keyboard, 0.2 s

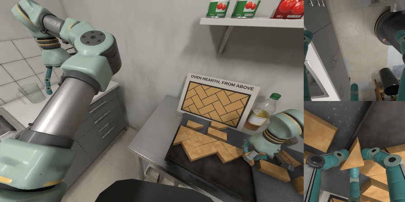R 458 521 236, 0 100 0, -88 0 48, 24, tips 0 -19 147, 18 11 147, -17 10 146. L -364 245 430, 0 100 0, 99 0 -14, 142, tips 0 82 147, 71 -41 147, -71 -41 147. Base. Camera 624, 0 63 78, 100 0 0

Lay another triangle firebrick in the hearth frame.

R> a1 f1 x15
